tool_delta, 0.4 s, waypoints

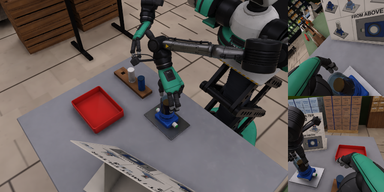R -4 618 797, 37 77 -53, -82 0 -58, 96, tips 15 -12 123, 21 106 124, 4 106 125, -13 107 122, -28 104 102. L 59 685 588, 0 100 0, -43 0 90, 75, tips 15 -2 124, 23 -92 126, 7 -92 125, -10 -41 62, -22 -40 55. Base. Camera 809, -3 74 67, 100 5 0

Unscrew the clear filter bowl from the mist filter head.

R500500500t500500500 L501501506500500519498t500499500i500501500m500501500r500500503l501502505 B500500500
